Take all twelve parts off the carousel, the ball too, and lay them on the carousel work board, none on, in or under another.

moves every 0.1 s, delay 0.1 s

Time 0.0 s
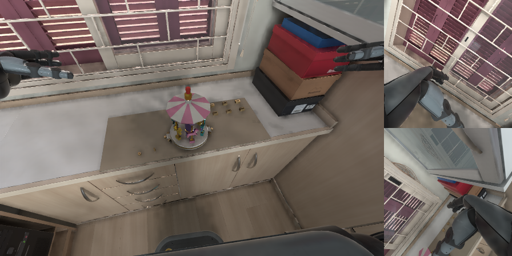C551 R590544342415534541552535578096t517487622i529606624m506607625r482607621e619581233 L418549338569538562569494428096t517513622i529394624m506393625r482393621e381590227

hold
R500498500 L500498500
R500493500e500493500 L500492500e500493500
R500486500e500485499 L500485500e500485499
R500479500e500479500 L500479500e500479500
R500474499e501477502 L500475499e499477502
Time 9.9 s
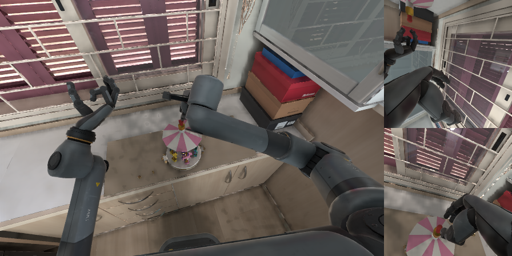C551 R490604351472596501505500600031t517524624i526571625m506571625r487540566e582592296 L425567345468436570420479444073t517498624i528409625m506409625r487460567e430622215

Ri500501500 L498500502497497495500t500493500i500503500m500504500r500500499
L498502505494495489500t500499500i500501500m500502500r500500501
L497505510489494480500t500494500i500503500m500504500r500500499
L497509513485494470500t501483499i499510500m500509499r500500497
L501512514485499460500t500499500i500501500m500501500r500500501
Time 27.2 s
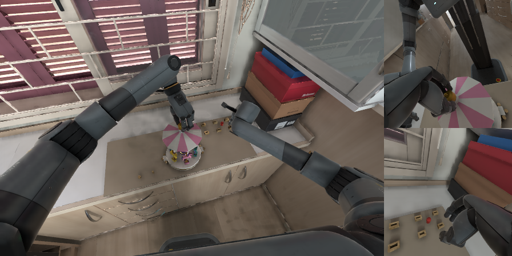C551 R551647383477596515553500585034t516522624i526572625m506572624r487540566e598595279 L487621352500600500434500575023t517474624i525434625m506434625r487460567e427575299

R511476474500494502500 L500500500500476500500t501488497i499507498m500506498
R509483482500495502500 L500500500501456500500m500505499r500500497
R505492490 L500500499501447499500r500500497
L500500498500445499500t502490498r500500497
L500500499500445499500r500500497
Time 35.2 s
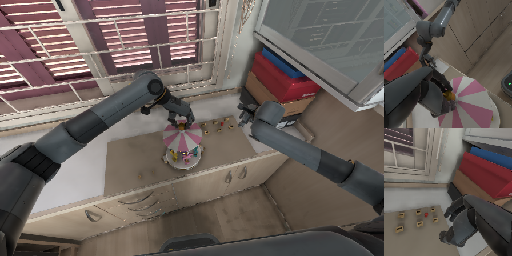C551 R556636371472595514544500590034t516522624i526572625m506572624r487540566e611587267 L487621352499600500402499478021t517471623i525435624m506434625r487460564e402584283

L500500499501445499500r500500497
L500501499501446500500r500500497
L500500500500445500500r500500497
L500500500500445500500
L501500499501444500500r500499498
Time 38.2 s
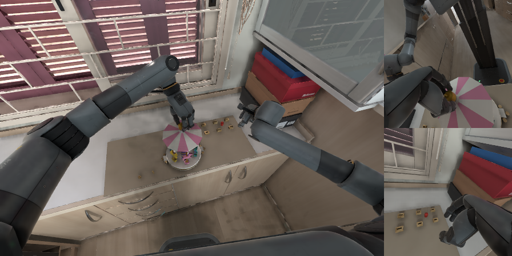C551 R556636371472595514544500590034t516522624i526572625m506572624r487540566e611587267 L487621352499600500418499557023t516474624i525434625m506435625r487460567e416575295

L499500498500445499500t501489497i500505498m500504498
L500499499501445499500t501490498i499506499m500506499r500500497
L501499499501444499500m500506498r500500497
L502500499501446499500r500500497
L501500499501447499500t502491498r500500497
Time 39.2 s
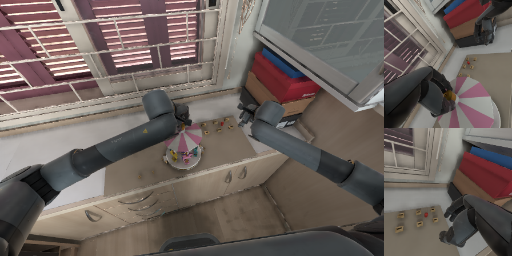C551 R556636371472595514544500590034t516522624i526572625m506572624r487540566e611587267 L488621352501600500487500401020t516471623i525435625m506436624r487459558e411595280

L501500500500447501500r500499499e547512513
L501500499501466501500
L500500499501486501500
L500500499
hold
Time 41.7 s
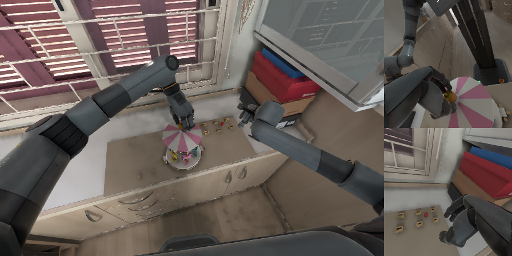C551 R556636371472595514544500590034t516522624i526572625m506572624r487540566e611587267 L487621352501600500433500574029t517475623i526431624m506429624r487460566e424571300

L499499499500497501500t500497500i500503500m500504500
L500500499500480500500t500503500i500505500m500504500
L500501500500459500500t501496499i500502500m500502499r500500499
L499500499500448500500t502490498i500502499m500503499r500500497e453513474
L498499498500444499500t502485497i500504499m500504498
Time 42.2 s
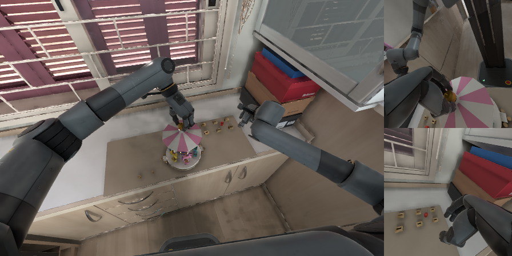C551 R556636371472595514544500590034t516522624i526572625m506572624r487540566e611587267 L487621352499600500410499543022t516474624i525434625m506437624r487460567e411575294

L499500498501445499500i500505498m500505498r500500497
L501500498501445499500t502489497i499507498m500507497r500500497e472515472
L502500498500445499500r500500497e486526473
L501499498500445499500r500500497
L501499498501445500500m500506498r500500497
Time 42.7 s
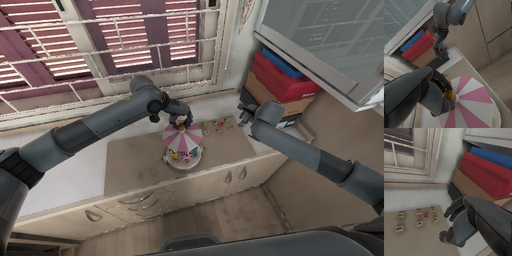C551 R556636371472595514544500590034t516522624i526572625m506572624r487540566e611588267 L487621352499600499417499444019t516471623i525434624m506436624r487460562e400585280

L502500498501445500500
L502499499501444500500r500499497
L502499499501444500500
L502499499501444500500e542514514
L502499500501446500500t502491498i500505499r500499499
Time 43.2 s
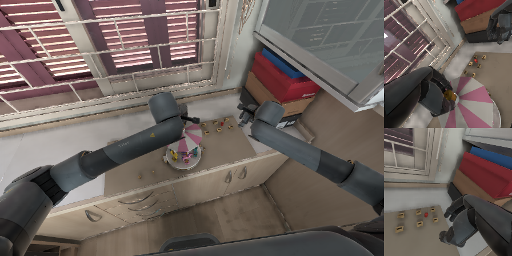C551 R556636371472595514544500590034t516522624i526572625m506572624r487540566e611588267 L488621352500600500505500400019t516471623i525434624m506436624r487459558e415596282

L501499499501463501500t501496499i500502499m500502499
L501499499500487501500t500500499i500499500m500499500r500500501
L500500499500517501500t500501500i500499500m500499500r500501501
L500499499500541500500t500502500i500499500m500499500e461489492
L499499499500552500500t500502500i500498500m500498500
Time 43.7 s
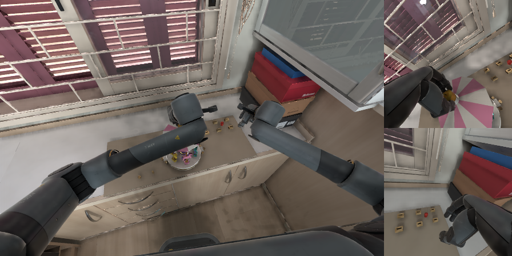C551 R556636371472595514544500590034t516522624i526572625m506572624r487540566e611587267 L487621352500600500535500406022t516472623i525433625m506434625r487459558e420597283

L500500499500555500500t500505500i500495500m500495500
L501500499499555500500t500506500i501493500m500492499r500501504
L500499500499555499500i500495500m500494500r500501506
L499498501500555499500i500499500m500497500
L498499502500553499500t501501500r500500505
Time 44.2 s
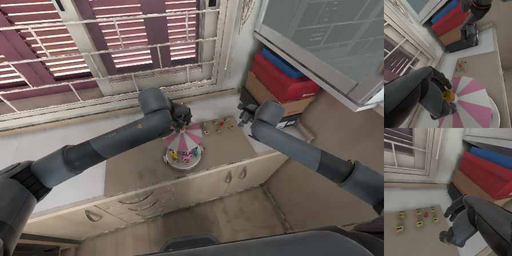C551 R556636371472595514544500590034t516522624i526572625m506572624r487540566e611588267 L488621351499600500431499427036t516479623i526425625m506426624r487460563e399584280

L498499502499552499500m500501500
L500498502499552499500
L501498501499553499500
L501499500499555500500
L501499500499555500500
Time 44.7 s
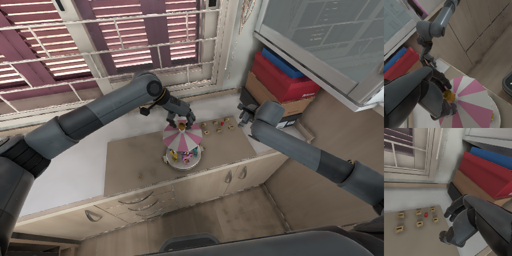C551 R556636371472595514544500590034t516522624i526572625m506572624r487540566e611588267 L487621352500600501402499518036t517479623i526427625m506427624r487460566e409574293

L501498500499556500500t500497500i500502500m500502500
L501498500499541500500t500499500
L501499500499517501500t500493500i499508500m500508500
Lt500496500i499506500m500505500
L499500498500498500500i500502500m500502500
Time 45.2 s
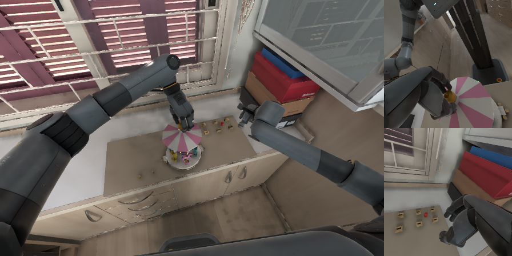C551 R556636371472595514544500590034t516522624i526572625m506572624r487540566e610588267 L487621352500600500434500575030t517477623i526430625m506430624r487460566e424570300

L499499498500484500500t501493499i500502499m500502499r500500497
L500500499500463500500t501490498i500503499m500503499
L500500500500449500500m500504499r500500497e454512476
L499499499500445499500t501490498i500505499m500504499r500500497
L499499498500446499500m500504499r500500497
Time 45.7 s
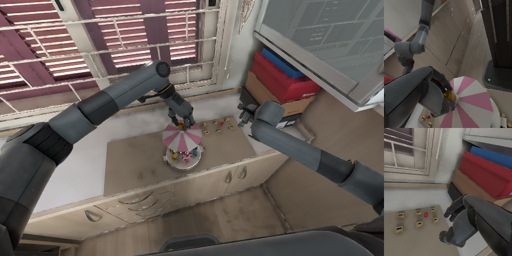C551 R556636371472595514544500590034t516522624i526572625m506572624r487540566e611587267 L487621352499600500404499527021t517471623i525434624m506434624r487460563e407574291

L500500499500446500500i500506499m500505498r500500497
L501500499500447500500r500500497e483521474
L501499499501448499500
L501500499501447499500r500499498e504529484
L501500499501446500500
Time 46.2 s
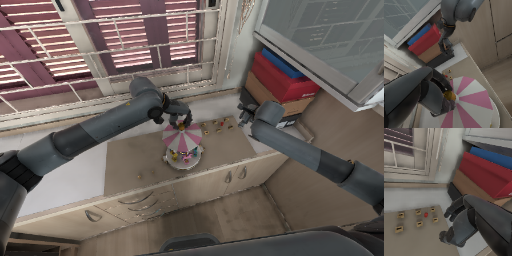C551 R556636371472595514544500590034t516522624i526572625m506572624r487540566e611588267 L487621351500600499419499442020t516471623i525434624m506435624r487460559e399582281

L501500500501445500500
L501500500501444501500r500499499
L501500500500444501500e539514514
L501499501500445501500
L501499500501455501500
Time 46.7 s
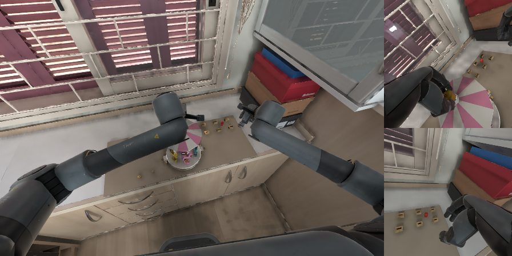C551 R556636371472595514544500590034t516522624i526572625m506572624r487540566e611587267 L488620352501600500518499402020t517471623i525434625m506435624r487458557e418596283

L500499499501477502500
hold
hold
L499499499500501500500t502493498i500505499m500503499r500499499
L500499500500505500500t500497500i500502500m500501500r500499500e493496500
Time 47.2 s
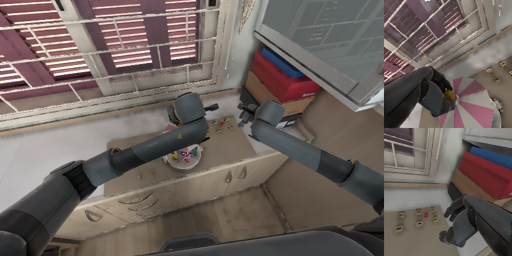C551 R556636371472595514544500590034t516522624i526572625m506572624r487540566e611587267 L488620352500600501547501412020t517471623i525434625m506435624r487458557e424597285

L500500500499524500500t499500500i500499500m500499500r500501500e475492497
L500500499499544500500t499501500r500501501
L499500498500554500500t500502500i500498500m500498500
L499500499500556500500t500503500i500498500m500498500
L499500499500556499500t500506500i500495500m500495500r500500501e464475492
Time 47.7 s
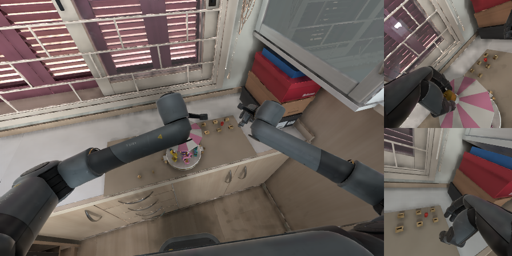C551 R556636371472595514544500590034t516522624i526572625m506572624r487540566e611587267 L488620352499600500493500400024t516473623i525432625m506433624r487458557e410592282

L500499499500556499500i501495500m500495500r500501504
L500499500500554499500i500496500m500496500r500501505
L499499501499553499500t500502500i500499500r500501506
L499499502499552499500r500500505
L500498502499553499500r500500504
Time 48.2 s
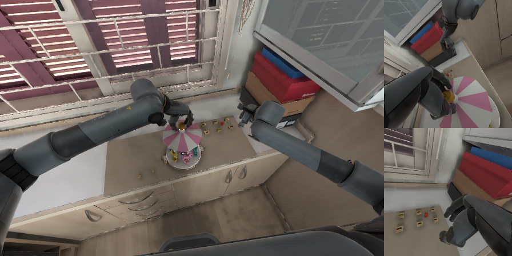C551 R556636371472595514544500590034t516522624i526572625m506572624r487540566e611588267 L487621351499600500411499454035t516478623i526427625m506427624r487460563e398578283

L501498501499554499500
L501498500499555499500t501498500i500502500m500501500
L501499500499555500500t501499500m500500501
L501500500499554500500t501495499i500503499m500502499r500500499
L501500500499537500500t500497500i500504500m500503500r500500501
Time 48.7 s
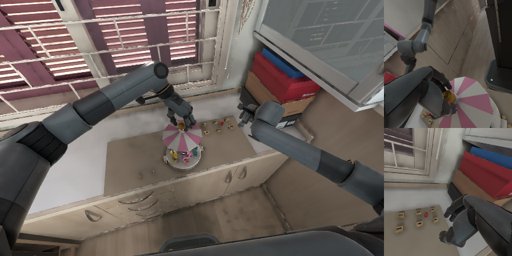C551 R556636371472595514544500590034t516522624i526572625m506572624r487540566e611587267 L487621352500600501414500551034t517478623i526428625m506427624r487460566e415572297

Lt500492500i500505500m500509500
L500499499500501501500t500493501m500510501r500500501
L499499499500496501500t500502500i500505500m500505500
L500499500500480500500i500505500
L500500500500459500500t501495499i500502500m500502499r500500499
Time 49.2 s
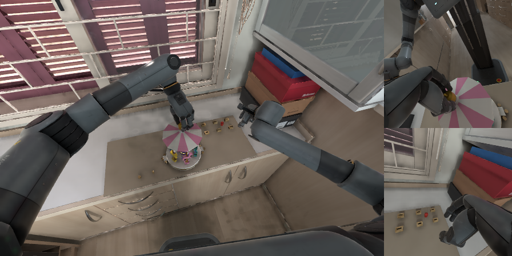C551 R556636371472595514544500590034t516522624i526572625m506572624r487540566e611587267 L487620352500600500433500574023t516474624i525434625m506435625r487460567e424569301

L499500500500448500500t501489498i500503499m500504498r500500497
L498500500500445500500t501486497i500505498m500506498e454508472
L499500499501445499500r500500497
L500500499501447499500i499508498m500507498r500500497e470509474
L500500499500448499500r500500497e484523475
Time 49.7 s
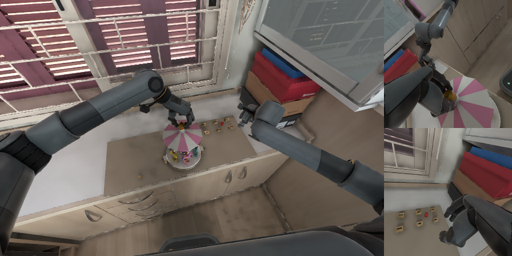C551 R556636371472595514544500590034t516522624i526572625m506572624r487540566e611587267 L487620352499600500401499483020t516471623i525434625m506436625r487459564e400575286

L500500499500447499500r500500497
L501500498501447500500e505528486
L501500498501446500500r500500497
L501500499501444500500
L501500499501444500500
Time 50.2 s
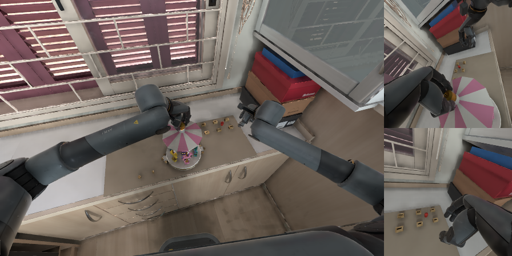C551 R556636371472595514544500590034t516522624i526572625m506572624r487540566e611587267 L488620352500600500452500413020t516472623i525434625m506436625r487459560e402587280

L502500499500444500500t502489498r500499498e540513514
L502500499500445501500t502490498i499507498
L502500499501460501500t501495499i500503499m500503499r500499500
L501500499t500500499i500499500m500499500r500501501
L500500499500511501500t500501500i500499500m500499500e489495500
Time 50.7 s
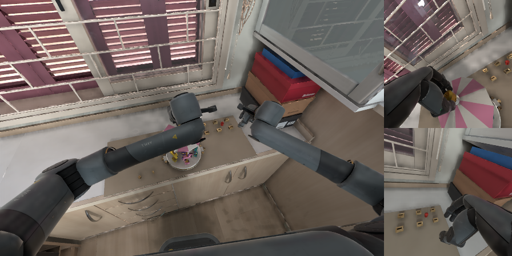C551 R556636371472595514544500590034t516522624i526572625m506572624r487540566e611588267 L488620352501600501543500410021t516472623i525435625m506436625r487459557e421596285

L500500499499537501500t501502500i500498500m500499500
L500500500499551500500t500502500i500498500m500498500
L499500500500554500500t500503500i500497500m500497500e457481488
L499500499500555500500t500506500i501494500m500492499r500500504
L499499500500556499500t501504500m500494499r500501505
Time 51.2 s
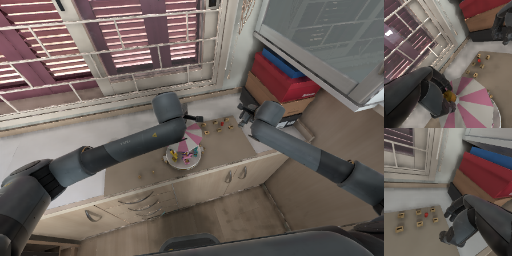C551 R556636371472595514544500590034t516522624i526572625m506572624r487540566e611588267 L488621352499600500470500404028t516476623i526431625m506432625r487460558e403587281

L499499500500554499500i500497500m500496500r500501506
L498499501499553499500r500500505
L498499501499553499500t500501500
L500499501500553499500
L501499501499554499500
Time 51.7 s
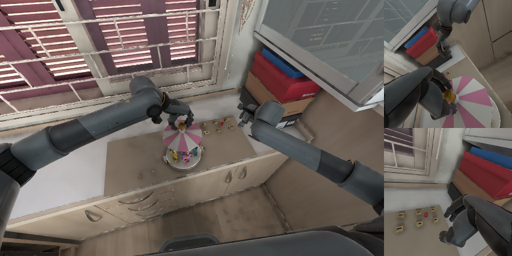C551 R556636371472595514544500590034t516522624i526572625m506572624r487540566e611588267 L487621351499600500407499464036t517479623i526427625m506426625r487460566e399575285

L501498501499554500500
L501499500499556500500i500501500m500501500
L501499500499556500500t500496500i500503499m500503499
L501499500499545500500t500499501i500503500m500502500
L501499499499522500500t500494500i499507500m500507500
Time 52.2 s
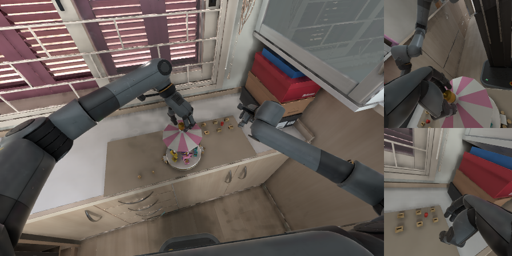C551 R556636371472595514544500590034t516522624i526572625m506572624r487540566e611588267 L487620352500600501426500568033t517478623i526428624m506428624r487460566e422569300

Lt500491500i499509500m500510500
L498499499500499501500t500495499i500502499m500502499
L499499499500488501500t500501500i500502500m500501500
L500500500500467500500t501498499i500502499m500502499
L500500499500451500500t501493498i500505499m500505499r500500498
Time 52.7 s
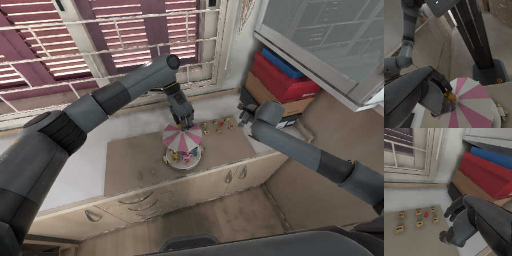C551 R556636371472595514544500590034t516522624i526572625m506572624r487540566e611587267 L487620352499600500424499565024t517474623i525434625m506434624r487460566e418571298

L498500499500445500500t501489497i499507498m500506498r500500497e452508473
L499500499501445499500t501489497
L499499499501447499500t502490498m500506498r500500497
L500499499500448499500r500500497e479519474
L501499499500447499500
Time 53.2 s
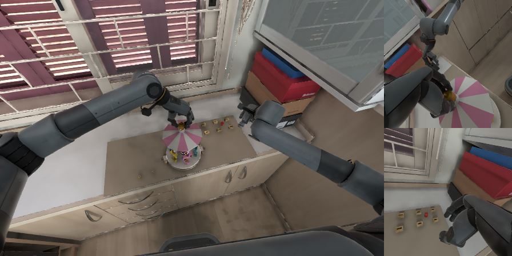C551 R556636371472595514544500590034t516522624i526572625m506572624r487540566e611587267 L487620352499600500402499481021t516472623i525434624m506435624r487460563e400573287

L501499499501447499500r500500497e501527484
L501499499501446500500
L501500499501445500500
L501500499501444500500r500499498
L501500499501444501500e538517513
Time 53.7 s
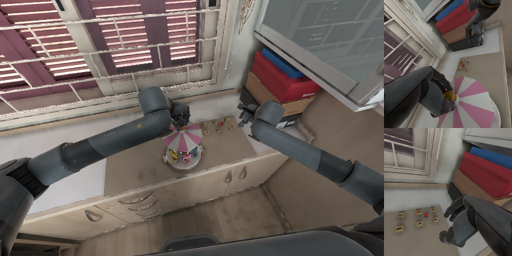C551 R556636371472595514544500590034t516522624i526572625m506572624r487540566e611587267 L487620352500600499462500407020t516472623i525435624m506436624r487460559e403587280

L501500500500444501500e543511518
L501500500500452501500r500499499
L501500499501472501500
hold
L500500499500498501500
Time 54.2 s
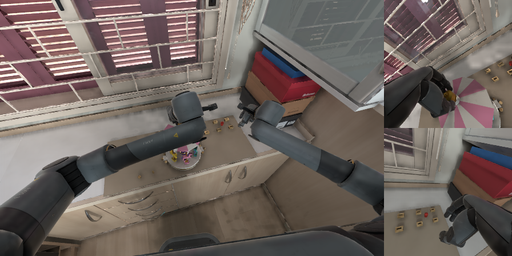C551 R556636371472595514544500590034t516522624i526572625m506572624r487540566e611587267 L487620352501600501546500411020t516472623i525435624m506436624r487458557e421594286

Lt503491498r500499499
Lt502494499i500505499m500503499
Lt501496499i500503499m500502499
L500499500500502500500t500499500i500501500m500501500r500501501
L500499500500509500500t500501500i500499500m500499500
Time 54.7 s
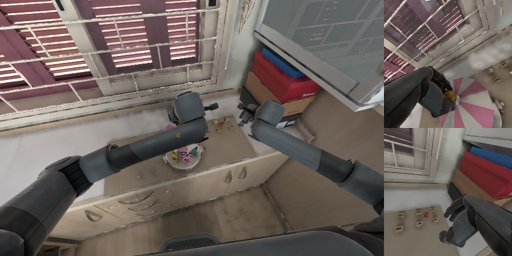C551 R556636371472595514544500590034t516522624i526572625m506572624r487540566e611587267 L487620352500600501548501412021t517472623i525434624m506436624r486457556e422594286

L500500500500529500500t500501500i500499500m500499500
L500500499499547500500t500502500i500498500m500498500e457485489
L499499499500554500500t500502500i500497500m500498500
L499499499500556499500t500505500i500495500m500493500r500501502
L499500499500556499500r500501505
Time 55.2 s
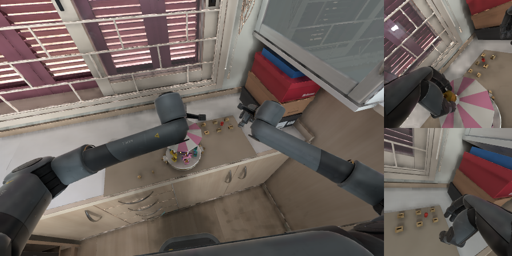C551 R556636371472595514544500590034t516522624i526572625m506572624r487540566e611587267 L488620352499600500489500401026t517475623i525432625m506433625r487458557e407589283

L500499500500555499500i500497500r500502506
L499499501500552499500r500501506
L499498502500551499500t500501500i500499500r500500505
L499498502499551500500
L500498502499552500500
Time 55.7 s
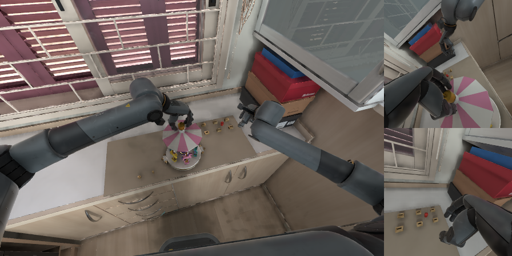C551 R556636371472595514544500590034t516522624i526572625m506572624r487540566e611588267 L487621351499600500410499456035t517479623i526427625m506427625r487460565e398576284

L502498501499553499500
L502498500499555499500t500498500i500502500m500502500
L501499500499556499500i500501500m500501500
L501499500499554500500t501494499i500503499m500503499r500500498
L501499500499534501500t500497500i500504500m500504500r500500501
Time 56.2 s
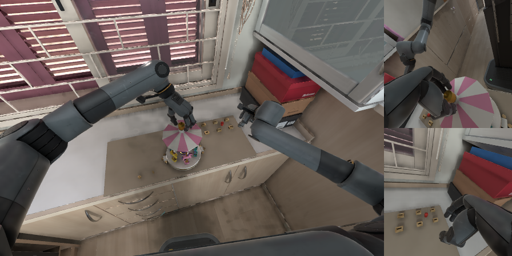C551 R556636371472595514544500590034t516522624i526572625m506572624r487540566e611587267 L487620352501600501421500561033t517478623i526428625m506428625r487460566e421569300

Lt500493500i499509500m500509500r500500501
L500499499500500500500t500500501i500499500m500501500r500500501
L500499499500495500500t500495499i500500499m500501499r500500498
L500500499500478500500t501491498i500501499m500501499r500500497
L500500499500458500500t501490498i500504500m500503499r500500497e459508482
